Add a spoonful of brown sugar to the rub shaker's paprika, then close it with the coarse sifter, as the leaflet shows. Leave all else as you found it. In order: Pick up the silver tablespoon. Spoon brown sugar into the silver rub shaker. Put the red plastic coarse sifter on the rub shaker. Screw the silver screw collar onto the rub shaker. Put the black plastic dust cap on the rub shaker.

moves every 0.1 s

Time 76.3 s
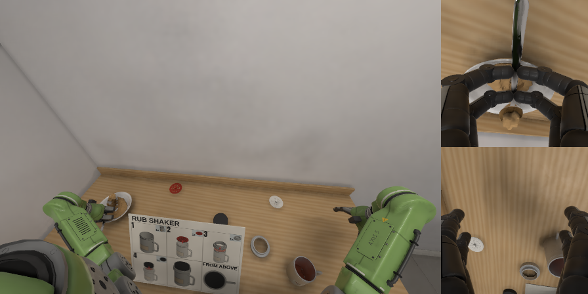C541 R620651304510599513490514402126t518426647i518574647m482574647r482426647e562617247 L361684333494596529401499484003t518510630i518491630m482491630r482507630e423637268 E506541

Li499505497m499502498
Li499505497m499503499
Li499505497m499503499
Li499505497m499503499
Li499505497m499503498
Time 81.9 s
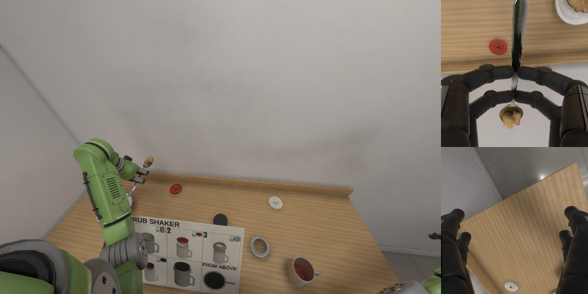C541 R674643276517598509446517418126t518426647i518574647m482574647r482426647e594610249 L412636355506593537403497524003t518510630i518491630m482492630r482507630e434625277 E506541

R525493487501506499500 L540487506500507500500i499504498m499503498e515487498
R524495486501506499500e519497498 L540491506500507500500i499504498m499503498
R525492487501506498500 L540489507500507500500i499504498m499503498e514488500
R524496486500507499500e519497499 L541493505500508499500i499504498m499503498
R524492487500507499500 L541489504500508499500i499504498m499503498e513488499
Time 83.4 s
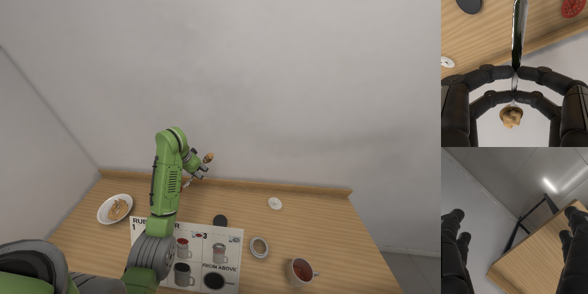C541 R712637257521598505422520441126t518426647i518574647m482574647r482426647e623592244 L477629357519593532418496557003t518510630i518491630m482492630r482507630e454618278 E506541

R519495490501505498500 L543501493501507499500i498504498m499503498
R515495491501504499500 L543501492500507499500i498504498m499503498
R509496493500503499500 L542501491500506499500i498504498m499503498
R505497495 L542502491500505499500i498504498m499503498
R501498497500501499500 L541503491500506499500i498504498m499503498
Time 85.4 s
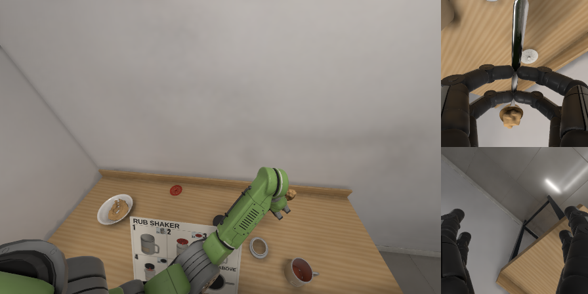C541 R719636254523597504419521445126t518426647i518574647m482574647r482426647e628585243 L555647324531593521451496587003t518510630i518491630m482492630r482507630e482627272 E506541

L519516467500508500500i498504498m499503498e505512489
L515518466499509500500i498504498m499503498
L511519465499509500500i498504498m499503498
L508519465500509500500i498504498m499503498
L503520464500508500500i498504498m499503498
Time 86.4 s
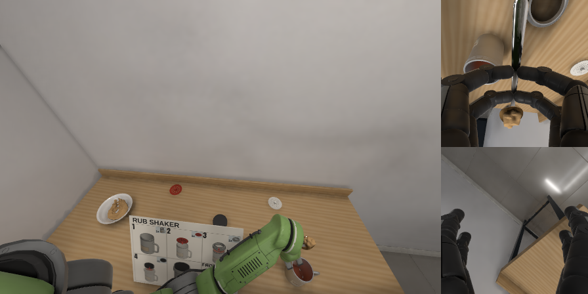C541 R719634254523597504419521445126t518426647i518574647m482574647r482426647e628584243 L560665291533594511478496597003t518510630i518491630m482492630r482507630e475636257 E506541

L490516479499506500500i498504498m499503498
L489514482499506500500i498504498m499503498
L490513484500505500500i498504498m499503498
L490513486500504500500i498504498m499503498
L491511489500504500500i498504498m499503498
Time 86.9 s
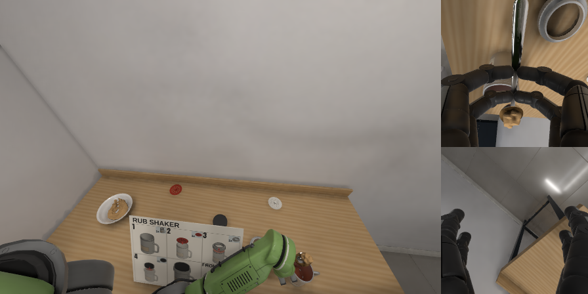C541 R719634254523597504419521445126t518426647i518574647m482574647r482426647e628584243 L555673283533594508486497599003t518510630i518491630m482492630r482507630e467640253 E506541

L492509491500503500500i498504498m499503498
L494507492500503500500i498504498m499503497
L495506493i498504498m499503497
L496504495500502499500i498504498m499503498
L497502497i498504498m499503498
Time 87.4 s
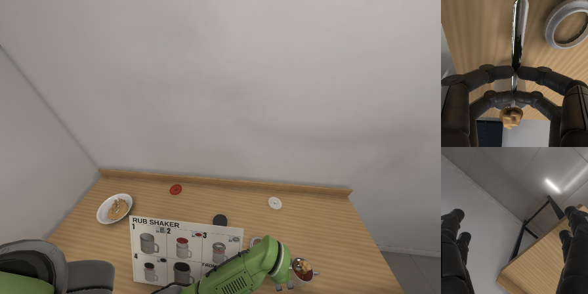C541 R719634254523597504419521445126t518426647i518574647m482574647r482426647e628584243 L553676279534594507491496599003t518510630i518491630m482492630r482507630e463642251 E506541

L498501498i498504498m499503498
Li498504498m499503498
Li498504498m499503498
Li498504498m499503498
Li498504498m499503498
Li498504498m499503498
Li498504498m499503498
R497499499 L498499500i498504498m499503498
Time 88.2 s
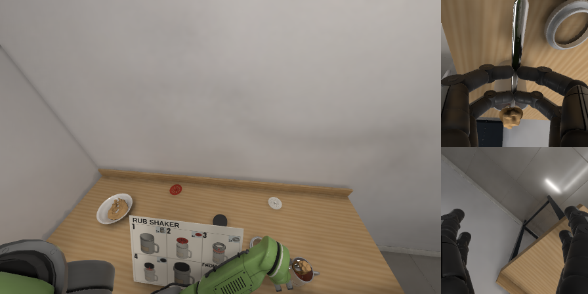C541 R719634254523597504419521445126t518426647i518574647m482574647r482426647e628584243 L553676279534594506491497600003t518510630i518491630m482492630r482507630e463642251 E506541

Li498504498m499503498
L498499499i498504498m499503498
Li498504498m499503498
Li498504498m499503498
Li498504498m499503498
L498499500500500501500i498504498m499503498
L498499500501501503500i498504498m499503498
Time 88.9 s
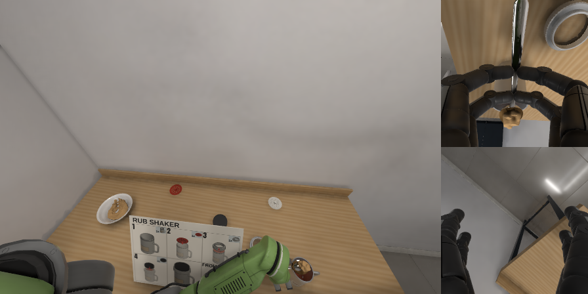C541 R719634254523597504419521445126t518426647i518574647m482574647r482426647e628584243 L552676279533594506491496600003t518510630i518491630m482492630r482507630e463642251 E506541

L498499501502501504500i498504498m499503498
L499499501502502506500i498504498m499503498
L498498502503502508500i498504498m499503498
L499496503504503510500i498504498m499503498
L499495503506504512500i498504498m499503498
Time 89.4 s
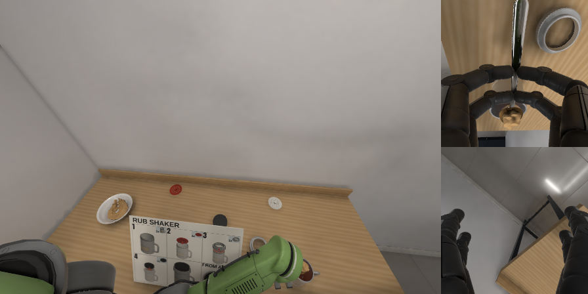C541 R719634254523597504419521445126t518426647i518574647m482574647r482426647e628584243 L552676281522597510495491599003t518510630i518491630m482492630r482507630e468639252 E506541

L499493503507504512500i498504498m499503498
L499492503508504512500i498504498m499503498
L500491502508505512500i498504498m499503498
L501491502509505512500i498504498m499503498
L501491502510505512500i498503498m499503498
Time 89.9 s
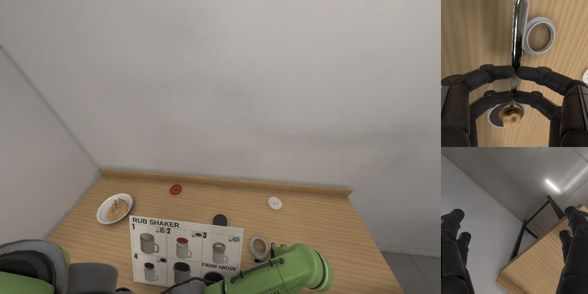C541 R719634254523597504419521445126t518426647i518574647m482574647r482426647e628584243 L551672283501597524508476597002t518510630i518492630m482492630r482507630e478633253 E506541

L501492502511506511500i498503498m499503498
L502493502511506509500i498503499m499503499
L502494501511507508500i498503499m499503499
R497498499 L501495501512507508500i498503499m499503499
L502495501513508507500i498503498m499503498
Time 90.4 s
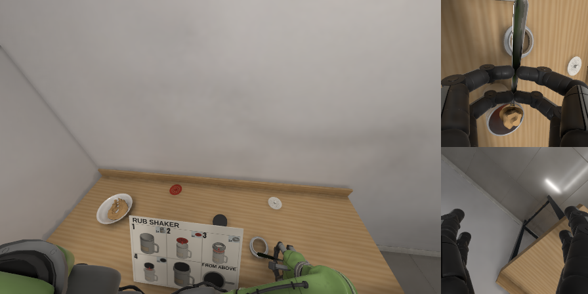C541 R719634254523597504419521445126t518426647i518574647m482574647r482426647e628584243 L552669285489589544524460588002t518509630i518492630m482492630r482507630e484628251 E506541

L503495502513508506500i498503499m499503498
L502495501512509506500i498503499m499503498
L502496501512509506500i498503499m499503498
L502495500513509505500i498503499m499503498
L502495499513509505500i498503499m499503498
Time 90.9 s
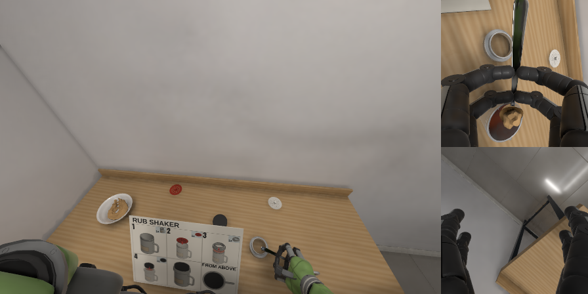C541 R719634254523597504419521445126t518426647i518574647m482574647r482426647e628584243 L554667287489577562540446574002t518510630i518492630m482492630r482507630e485628247 E506541

L501495499513509505500i498503499m499503498
L502495500513509505500i498503499m499503498
L502495500512509504500i498503499m499503498
L502495499512510504500i498503499m499503498
L502495499512510504500i498503499m499503498
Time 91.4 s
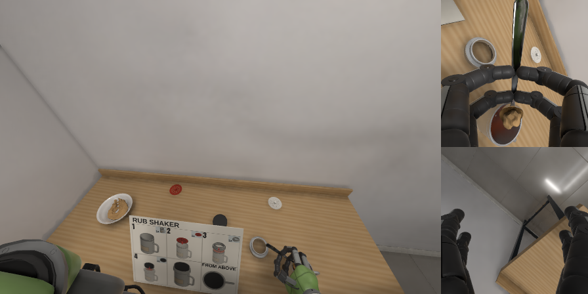C541 R719634254523597504419521445126t518426647i518574647m482574647r482426647e628584243 L555664288495561579556436553002t518510630i518492630m482492630r482507630e483630244 E506541

L502495499512511504500i498503499m499503498
L502495499512511503500i498503499m499503498
L502496499512510503500i498503499m499503498
L502496499512510502500i498503499m499503498
L501497499511510501500i498503499m499503498
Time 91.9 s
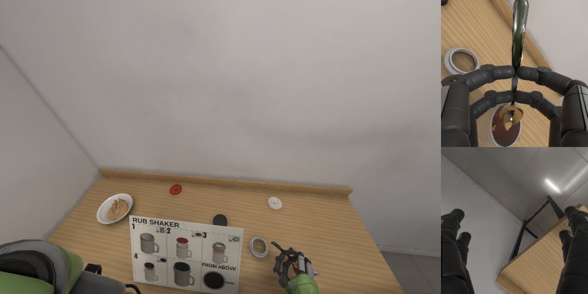C541 R719634254523597504419521445126t518426647i518574647m482574647r482426647e628584243 L558662288509541591568431525002t518510630i518492630m482492630r482507630e478633243 E506541

R498499499 L501498499511510501500i498503499m499503498
L501498499511510501500i498503499m499503498
L501498499511511501500i498503498m499503498
L501498499511511500500i498503498m499503498
L501498499511511500500i498503498m499503498
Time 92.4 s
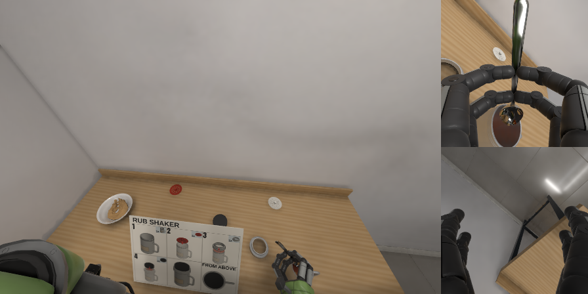C541 R719634254523597504419521445126t518426647i518574647m482574647r482426647e628584243 L559660288525524594571430498002t518510630i518492630m482492630r482507630e470637243 E506541

L500499499511511500500i498503499m498503498
L500499499510512500500i498503499m498503498
L500499499510512500500i498503499m498503498
L500498499510511499500i498503498m498503498
L499499498510510499500i498503498m498503498
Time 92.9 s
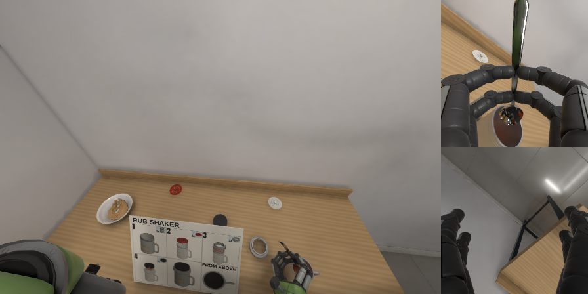C541 R719634254523597504419521445126t518426647i518574647m482574647r482426647e628584243 L561659288542509590569432474002t518510630i518492630m482492630r482507630e460640245 E506541

L499499498509509499500i498503498m498503498
L499500499508507500500i498503498m498503498
L499500499506506500500i498503498m498503498
L499500498505505499500i498503498m498503498
L500499498503504499500i498503498m498503498
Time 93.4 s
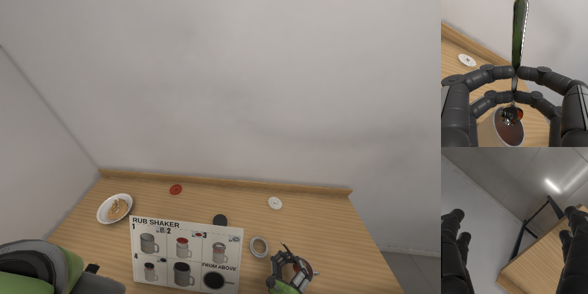C541 R719634254523597504419521445126t518426647i518574647m482574647r482426647e628584243 L561659287554497584564436457002t518509630i518492630m482492630r482507630e455642246 E506541

L500499499502502499500i498503498m498503498
Li498503499m498503498
Li498503499m498503498
Li498503498m498503498
Li498503498m498503498
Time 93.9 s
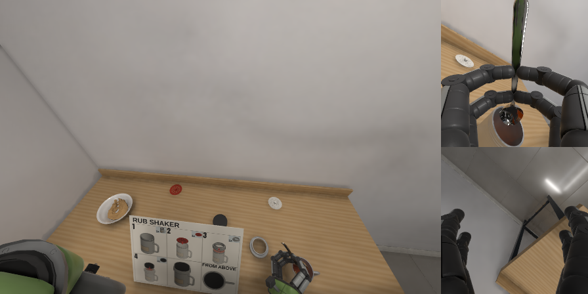C541 R719634254523597504419521445126t518426647i518574647m482574647r482426647e628584243 L562659287555496584563436456002t518509630i518492630m482492630r482507630e454642246 E506541

Li498503498m498503498
Li498503498m498503498
R498498499 L498499500i498503498m498503498
R498494499e501493500 L498494500i498503498m498503498e502493500
R498487499e501487500 L499488500i498503499m498503498e502487500
